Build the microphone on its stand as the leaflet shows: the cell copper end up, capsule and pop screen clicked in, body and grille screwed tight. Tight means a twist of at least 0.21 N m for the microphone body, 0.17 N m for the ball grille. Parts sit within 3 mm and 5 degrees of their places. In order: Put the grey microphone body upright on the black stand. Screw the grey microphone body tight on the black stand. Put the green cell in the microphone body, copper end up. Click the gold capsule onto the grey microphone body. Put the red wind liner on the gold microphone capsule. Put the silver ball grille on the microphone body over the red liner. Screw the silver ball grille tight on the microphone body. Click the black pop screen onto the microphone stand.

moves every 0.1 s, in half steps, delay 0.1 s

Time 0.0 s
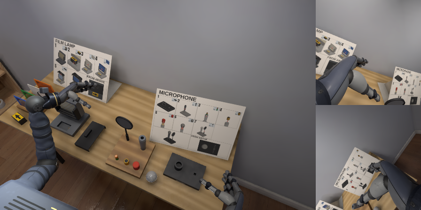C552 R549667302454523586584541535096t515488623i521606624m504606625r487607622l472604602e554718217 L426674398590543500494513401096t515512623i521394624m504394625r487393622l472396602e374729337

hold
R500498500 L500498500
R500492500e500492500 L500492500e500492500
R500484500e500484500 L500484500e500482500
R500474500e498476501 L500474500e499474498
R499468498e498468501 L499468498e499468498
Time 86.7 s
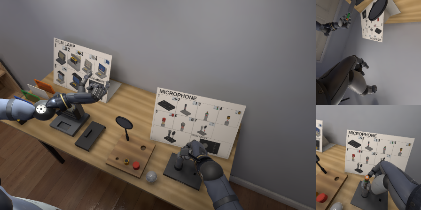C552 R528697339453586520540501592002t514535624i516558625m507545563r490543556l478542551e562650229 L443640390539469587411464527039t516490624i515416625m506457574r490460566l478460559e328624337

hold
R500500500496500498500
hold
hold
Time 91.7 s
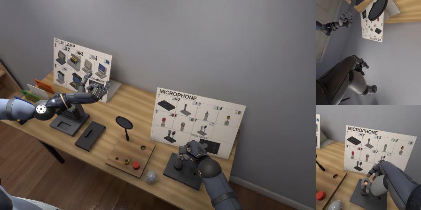C552 R528700340454587517540503591014t515527625i515568626m506544574r490540566l478539559e561652231 L443640390539469587411464527039t516490624i515416625m506457574r490460566l478460559e328624337

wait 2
R490482499500498500500t500492500i500507500
R475468502501494502500t500491500i500508500
R442478507502488503500
R410498509502484503500
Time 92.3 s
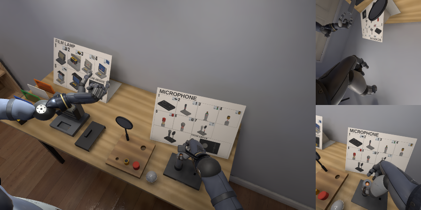C552 R524696340453587516538503593025t515519625i515575626m506544574r490540566l478539559e561652232 L443640390539469587411464527039t516490624i515416625m506457574r490460566l478460559e328624337

R392516511502482503500
R391524512502482503500
R391528512502482503500
R392528511502482503500
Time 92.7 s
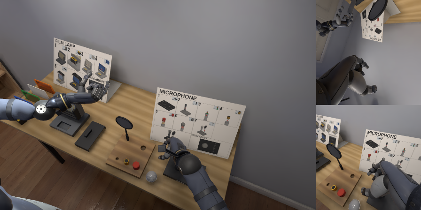C552 R501699342449585511525502597027t515518625i515576626m506544574r490540566l478539559e553662241 L443641390539469587411464527039t516490624i515416625m506457574r490460566l478460559e328624337

R391530509503482505500e458540542
R392532511503482505500
R401540510502482503500
R413550509502484503500
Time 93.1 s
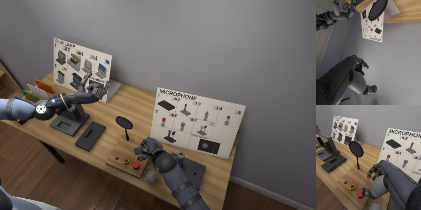C552 R477706344445583505511501599027t515518625i515576626m506544574r490540566l478539559e543671250 L443640390539469587411464527039t516490624i515416625m506457574r490460566l478460559e328624337

R437558506502486503500
R461560502502488503500
R482552502501492502500
R496538501501494502500
